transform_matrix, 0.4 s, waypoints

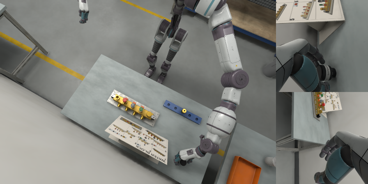R 418 -596 267, 40 -29 -87, 58 82 -1, 48, tips 22 24 153, 30 92 155, 6 92 154. L 860 635 48, 47 33 -82, -59 81 -1, 56, tips 21 -20 153, 33 -96 154, 9 -96 154. Camera 925 260 1219, -26 -15 -95, -56 83 2
right matrix: -0.712 0.576 0.401 0.418 0.497 0.817 -0.291 -0.596 -0.496 -0.008 -0.868 0.267; gripper: 0.048; thumb: 0.022 0.024 0.153; index: 0.030 0.092 0.155; middle: 0.006 0.092 0.154
left matrix: -0.661 -0.586 0.469 0.860 -0.487 0.810 0.326 0.635 -0.571 -0.013 -0.821 0.048; gripper: 0.056; thumb: 0.021 -0.020 0.153; index: 0.033 -0.096 0.154; middle: 0.009 -0.096 0.154

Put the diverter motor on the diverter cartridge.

right matrix: -0.712 0.576 0.402 0.417 0.497 0.817 -0.291 -0.596 -0.496 -0.008 -0.868 0.267
left matrix: -0.659 -0.587 0.470 0.861 -0.487 0.810 0.328 0.634 -0.573 -0.013 -0.820 0.046; gripper: 0.052; thumb: 0.021 -0.024 0.153; index: 0.033 -0.093 0.154; middle: 0.009 -0.093 0.154
